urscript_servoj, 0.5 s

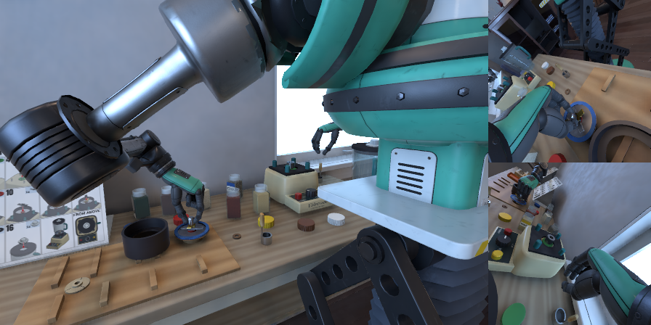R joints -61 139 14 78 -148 -45 -119, 539 -271 150, 12 24 -96, 42 87 26, 10, tips 15 35 124, 21 59 125, 4 60 125, -12 60 122, -27 62 109. L joints 24 56 -31 91 95 -90 -98, 371 291 56, 0 0 -100, 41 91 0, 3, tips 16 -35 124, 16 -61 125, 7 -45 62, -10 -43 56, -22 -42 51. Torso joints 336. Base. Camera -214 372 343, 90 -36 -24, -38 -92 -3
servoj([-1.0622, 2.4304, 0.2448, 1.3530, -2.5848, -0.7892, -2.0800]) # right
rq_move(230) # right
set_thumb([0.015, 0.035, 0.124]) # right
set_index([0.021, 0.059, 0.125]) # right
set_middle([0.004, 0.060, 0.125]) # right
set_ring([-0.012, 0.060, 0.122]) # right
set_little([-0.027, 0.062, 0.109]) # right
servoj([0.4122, 0.9755, -0.5471, 1.5817, 1.6583, -1.5682, -1.7139]) # left
rq_move(247) # left
set_thumb([0.016, -0.035, 0.124]) # left
set_index([0.016, -0.061, 0.125]) # left
set_middle([0.007, -0.045, 0.062]) # left
set_ring([-0.010, -0.043, 0.056]) # left
set_little([-0.022, -0.042, 0.051]) # left
set_torso([0.336])
set_base([0.000, 0.000, 0.0000])

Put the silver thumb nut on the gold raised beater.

rq_move(229) # right
set_middle([0.004, 0.059, 0.125]) # right
set_little([-0.027, 0.061, 0.109]) # right
servoj([0.4135, 0.9723, -0.5481, 1.5808, 1.6536, -1.5702, -1.7116]) # left
rq_move(210) # left
set_thumb([0.015, -0.024, 0.124]) # left
set_index([0.015, -0.069, 0.125]) # left
set_middle([0.007, -0.044, 0.068]) # left
set_ring([-0.010, -0.042, 0.059]) # left
set_little([-0.022, -0.041, 0.054]) # left
set_base([0.000, 0.000, -0.0002])
